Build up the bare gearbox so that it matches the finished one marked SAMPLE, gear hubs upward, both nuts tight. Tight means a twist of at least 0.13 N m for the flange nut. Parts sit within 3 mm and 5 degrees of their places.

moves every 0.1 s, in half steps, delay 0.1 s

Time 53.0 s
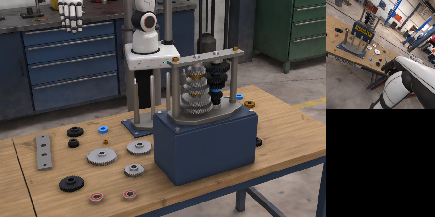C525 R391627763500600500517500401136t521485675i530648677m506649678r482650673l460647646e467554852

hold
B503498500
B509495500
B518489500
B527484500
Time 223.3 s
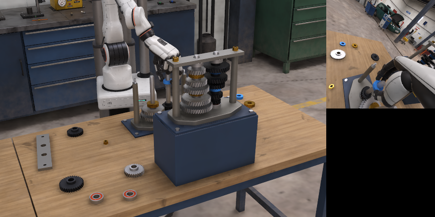C525 R499667682500600500591500460030t521539676i534591678m509592677r486561579l468559572e428577783

R499510501
R499510501
R499510501
R499510501
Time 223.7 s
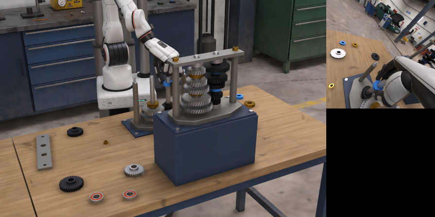C525 R499670682500600500591500460030t521539676i534591678m509592677r486561579l468559572e428577783

R499510501
R499510501
R499510501
R499510501
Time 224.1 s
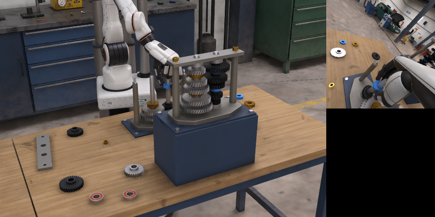C525 R499672682500600500591500460030t521539676i534591678m509592677r486561579l468559572e428577782

R499510501
R499510501
R499510501
R499510501
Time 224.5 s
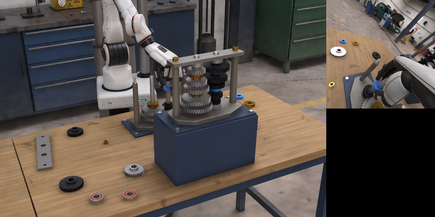C525 R499674682500600500591500460030t521539676i534591678m509592677r486561579l468559572e429577781

R499510501
R499510501
R499510501
R499510501
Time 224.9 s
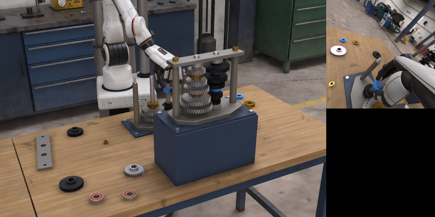C525 R499677682500600500591500460030t521539676i534591678m509592677r486561579l468559572e429576780

R499510501
R499510501
R499510501
R499510501
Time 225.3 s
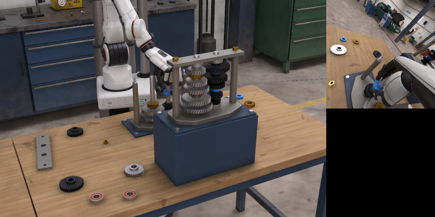C525 R499679682500600500591500460030t521539676i534591678m509592677r486561579l468559572e429576779

R499510501t505529491i496483494
R499512501
R499512501
R499510501t504530490m500485494
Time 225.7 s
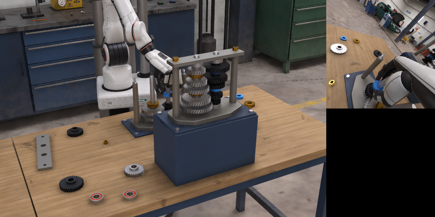C525 R499682682500600500591500460031t522539676i534591678m508592677r486561579l468559572e430576778

R499508501t504531490i497482494
hold
hold
hold
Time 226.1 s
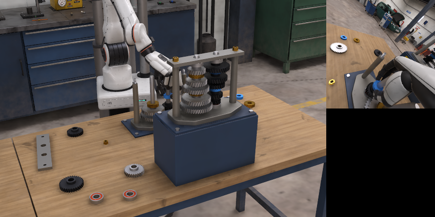C525 R499684682500600500591500460031t522539676i534591678m508591677r486561579l468559572e430576777

Rt502519495i498489497m500491497
Rt500503500i500498500m500498500
Rt500499500i500501500m500501500
Rt500499500i500501500m500501500
Rt501499499i499502499m500502499
Rt501498500i500502500m500502500
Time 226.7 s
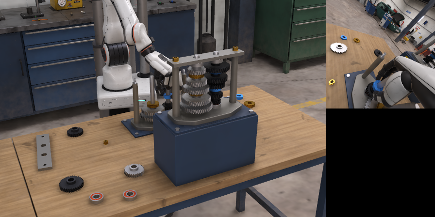C525 R499684682500600500591500460035t521537677i534593678m508594678r486561579l468559572e430576777

Rt500493500i500509500m500507500r500499502l500499502
R497500500t500493500i500510500m500509500r500499506l501497508
Rr500498505l501498505
Rt500498500r500497508l502497505
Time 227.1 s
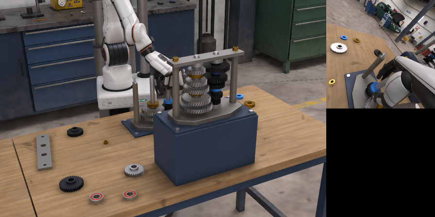C525 R499684682500600500591500460048t522531676i534601678m508600677r486560582l469557575e430576777

Rr500498506l501498504
Rr499501505
R499494501r500500503l501500503
R499480501r500500503
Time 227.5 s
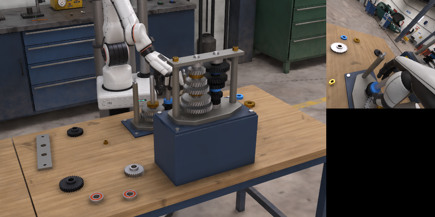C525 R499684682500600500591500460053t522529676i534604678m508603677r486558591l470554582e430576777

R500466500r500499502l500501502
R499454499
R497444500
R499432499
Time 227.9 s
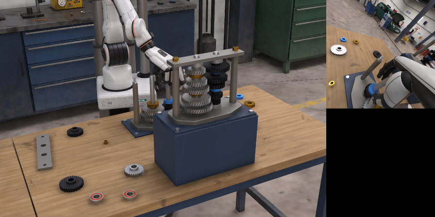C525 R499677682501600500591499460053t521529676i534604678m508603677r486558593l470555584e429576780

R499424499
R500420500
R500422500
R499428499
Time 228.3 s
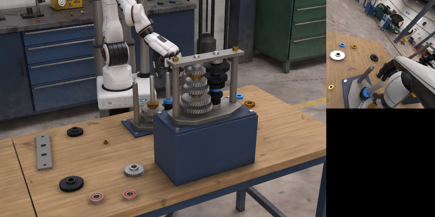C525 R499661682501600499591499459053t521529676i534604678m508604677r486557593l469555584e427577785

R497442500
R497470500
R500492500
hold
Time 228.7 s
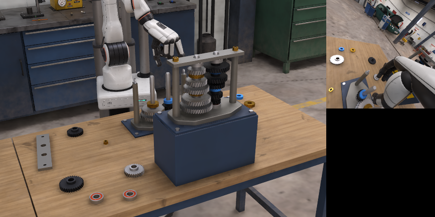C525 R499649682501600499591499460053t521529676i534604678m508604677r486557593l469555584e427578786

hold
R517496517t500495500i500505500m501505500
R535492536501502499500t500489500i500511500m501511500
R551490551500506500500t500485500i500515500m500515500
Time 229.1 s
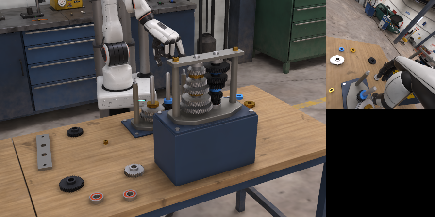C525 R501649683500600500591500459055t521528676i534605678m509605677r486557593l469555584e426578786

R559490557500508500500t500483500i500516500m500517500
R563492561499508499500t500483500i500516500m500516500
R565494563500508497500t500489500
R565494563500508497500
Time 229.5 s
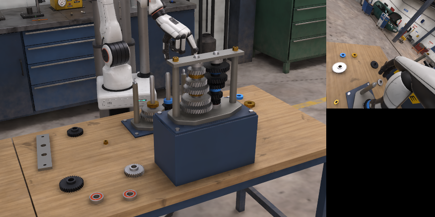C525 R513648695500600500589500454097t521508676i534626678m509626678r486557593l469555584e419579788

R566498564501510499500
R565498563501510499500
R565498563500510497500
R563498564500510497500
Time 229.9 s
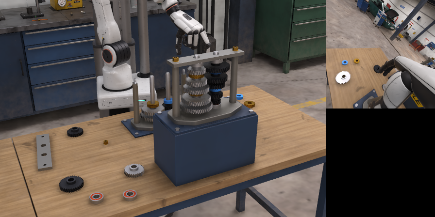C525 R528647708500600500585500448107t521502676i534630678m509630677r486557593l469555584e414579783

R562500563503512497500
R563500561503512497500
R565504560501510499500
R562518557501510499500
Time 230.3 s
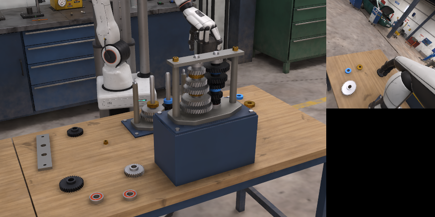C525 R542647722500600500580500440107t521502676i534630678m509630677r486557593l469555584e417578775

R556536552501510499500
R542558540501508499500
R527576527503508497500
R513586512503506497500
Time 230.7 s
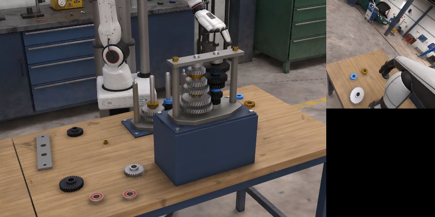C525 R555655733500600499575500434107t521502676i534630678m509630677r486557593l470555584e426576770

R503588503501506499500
R497588500
R497592500500502497500
R497590500
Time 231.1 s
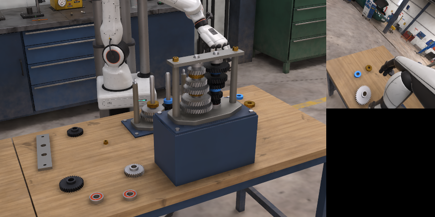C525 R557674735500600500572500431107t521502676i534630678m509630677r486557593l470555584e434576769

R497590500
R496582499
R496574499
R496562499
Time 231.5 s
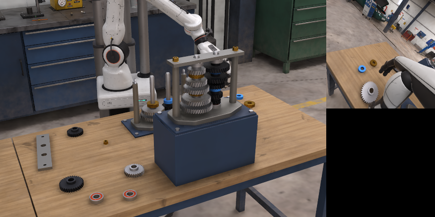C525 R557694736501600500572500431107t521502676i534630678m509630677r486557593l470555584e442576768

R496552499
R497538497
R497526497
R497512497
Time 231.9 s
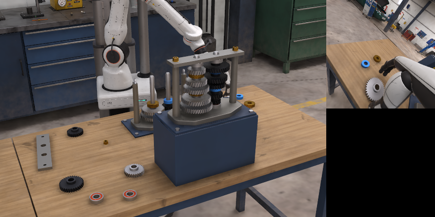C525 R557706736501600500572500431107t521502676i534630678m509630677r486557593l470555584e450577767

hold
R497498500
hold
R499500499
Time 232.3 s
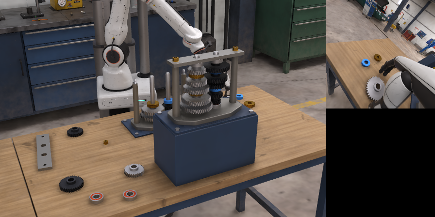C525 R557707736501600500572499431107t521502676i534630678m509630677r486557593l470555584e451577766

R497504497
R497510497500500503500
R499514499
R500514497
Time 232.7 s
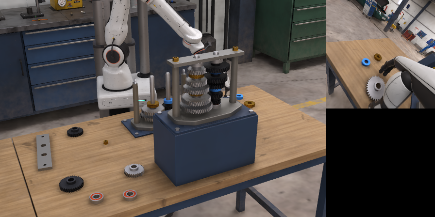C525 R557709735500600500572500431107t521502676i534630678m509630677r486557593l470555584e452577766

R499510499
R497508500
R499504501
R497502500
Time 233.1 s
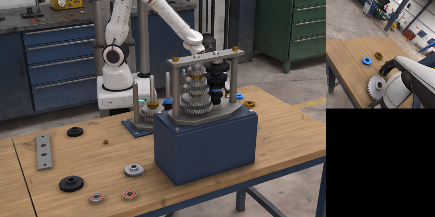C525 R557711735500600500572500431107t521502676i534630678m509630677r486557593l470555584e454578766

R499502499
R499502499
R500502500
R497502500
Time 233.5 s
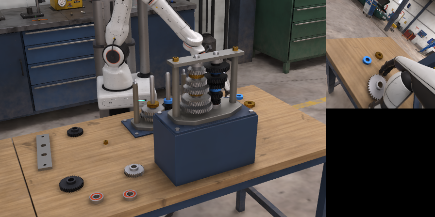C525 R557712735500600500572500431107t521502676i534630678m509630677r486557593l470555584e455578766

R497504500m500501501
hold
R497502500
hold
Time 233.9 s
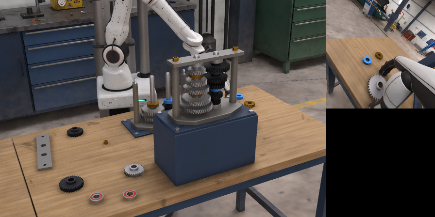C525 R557712735500600500572499431107t521502676i534630678m509630678r486557593l470555584e455578766

hold
Rt500507500i500494500m500494500
Rt500512500i500488500m500489500
Rt500513500i500487500m500488500
R497502500t500512500i500488500m500488500
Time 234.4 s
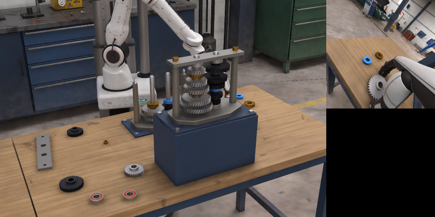C525 R557712735500600499572499431090t521511676i534621678m509624678r486557593l470555584e455578766

Rt500511500i500489500m500488500
Rt500498500i500495500m500490500
Rt501512499i499494499m500498499r500500499l501500499
Rt502527497i499488499m500492498r500500496l501501496
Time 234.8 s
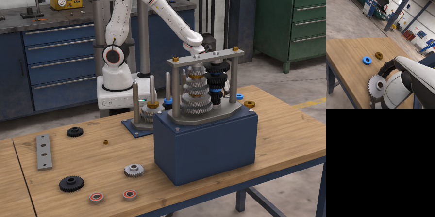C525 R557712735500600500572500431078t521514677i534613678m509614678r486557593l470555584e455578766

Rt503540493i498483498m500487497
R497500500i498482498r500500496l501501496
Rt502539492i498478497m499482496r500500496l501501497
Rr500501496l501501497
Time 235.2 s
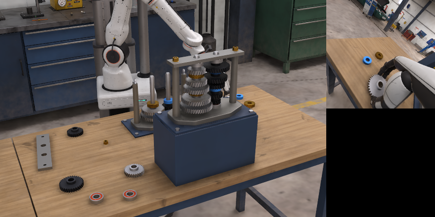C525 R557712735500600500572500431075t522519676i534614678m509615677r486557589l470557579e455578766

Rr500501496l500501497
hold
Rt502537493m500483496r500501496l500501497
R499498499500500500500t502535494i499479497m500484497r500501496l500501497
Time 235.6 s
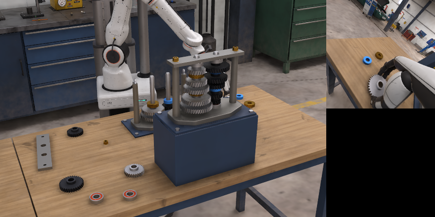C525 R557712735500600500572500431074t521519676i534614678m508615677r486558584l470558576e455578766

R497496500t502534494i499480497l500501497
R497492500m500485497r499502498
R499486499t502533495i498481498r499502498
R500476500t502532495
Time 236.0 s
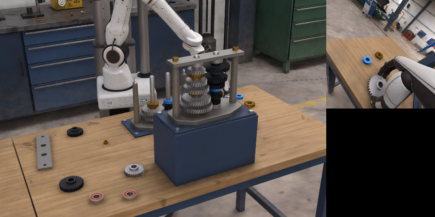C525 R557712735500600500572500431075t521518677i534614678m509615678r486560580l469559572e454578766

R500466500
R500450500
R500436500
R500424500
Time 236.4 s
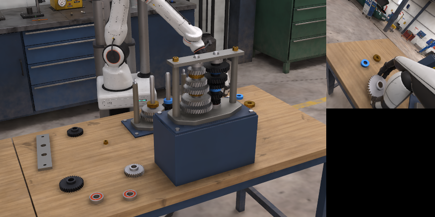C525 R557704735501600500572499431075t521518677i534613678m509614678r485561580l469559572e450577766

R499414499
R499406499
R497404500
R497404500
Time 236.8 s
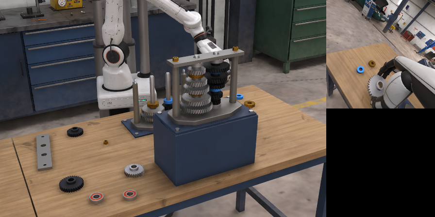C525 R557686735501600500572499431075t521518677i534613678m509614678r485561580l469559572e439576768

R497402500
R499402499
R500404500
R494406495501498501500
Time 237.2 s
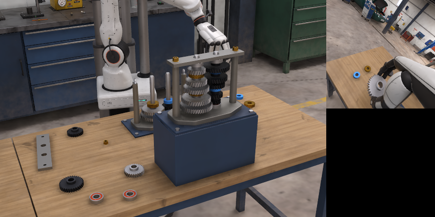C525 R557666735501600500572499431075t521518677i534613678m509614678r485561580l469559572e431576769

R482410484500494500500
R464424468500492500500
R446446455500492500500m500487498
R434468447500492500500
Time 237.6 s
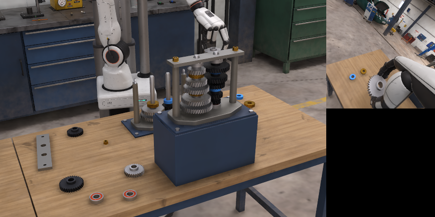C525 R551649731501600500575499434075t521518677i534613678m509614678r485561580l469559572e424576771

R430486443499492501500t503532495
R430494443499490501500i498482498m500486497
R430496443501490501500
R428496442499490501500
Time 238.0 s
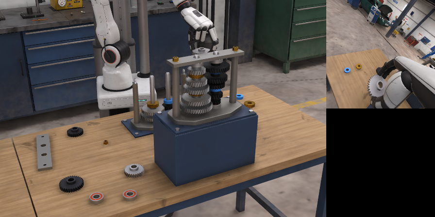C525 R536647718501600500580500440075t521518677i534613678m509614678r485561580l469559572e414578777

R430494441499490501500
R428494442499490501500
R428494442499490501500
R427496441499490501500
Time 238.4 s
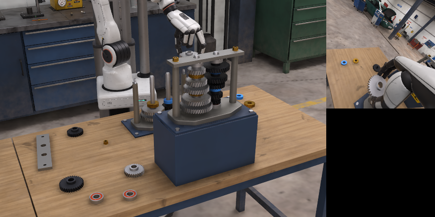C525 R521647706501600501584500446075t521518677i534613678m509614678r485561580l469559572e412580786

R427494441499490501500
R427496441499490501500
R430496441500490503500
R430496441499492504500
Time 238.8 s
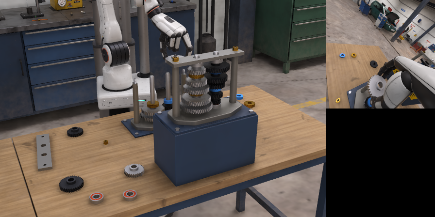C525 R506646693502600500588499453075t521518677i534613678m509614678r485561580l469559572e419580792

R428498442499492504500
R431498445500494503500
R439502449500496503500
R448506456500496503500
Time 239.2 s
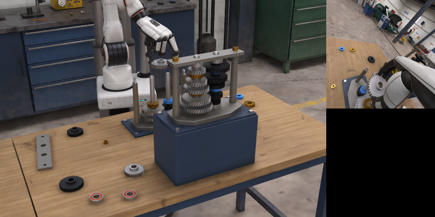C525 R491647680501600500591499458075t521518677i534613678m509614678r485561580l469559572e427578789

R457514467
R470520476
R484520488
R494514498
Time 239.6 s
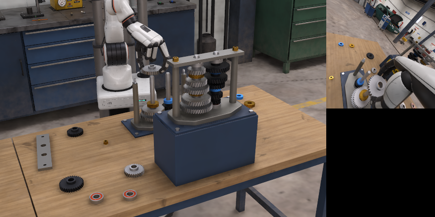C525 R483651673501600501591500460075t521518677i534613678m509614678r485561580l469559572e431577784

hold
R499498501
hold
hold
R499498501
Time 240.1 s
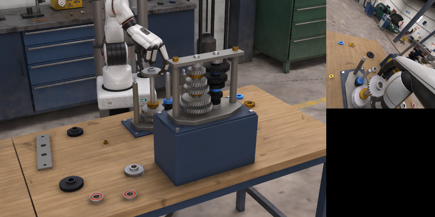C525 R482653673500600500591500460075t521518677i534613678m509614678r485561580l469559572e431577783

R499502501
R499506501499500499500
R499506501
R499504501t504531495i497483497m500487497
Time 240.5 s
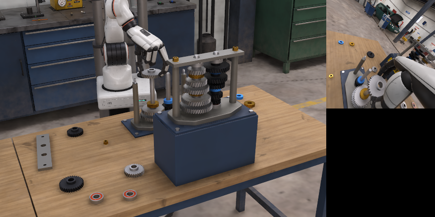C525 R482654673500600500591500460075t521518677i534613678m509614678r485561580l469559572e431577783

R499504501
R499506501
R497506500t502533494i498481497m500486497
R497504500t502535494
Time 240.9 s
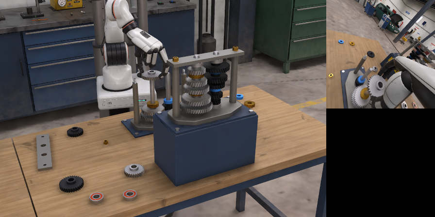C525 R482656673500600500591499460075t523518677i533613678m509614678r485561580l469559572e431577783

R499504501
R499504501
R499506501
R497506500
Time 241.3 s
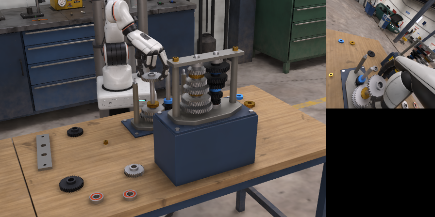C525 R482658673500600500591499460074t523518677i534613678m509614678r485561580l469559572e431577783

R497506500
R499504501
R499504501
R499506501t501534494
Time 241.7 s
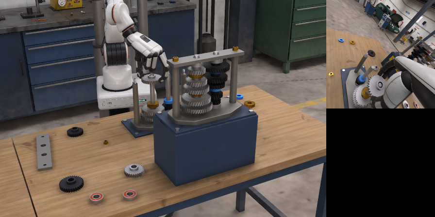C525 R482661673501600500591499460074t523518677i534613678m509614678r485561580l469559572e431577782

R500506500
R500506500
R497506500
R497508500
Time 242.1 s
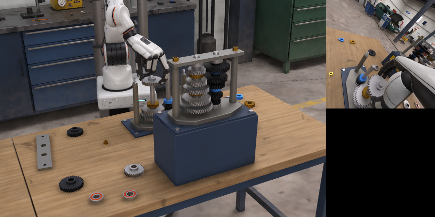C525 R482663673500600500591500460074t522518677i534613678m509614678r485561580l469559572e432577782

R499508501
R499506501
R499506501
R499506501
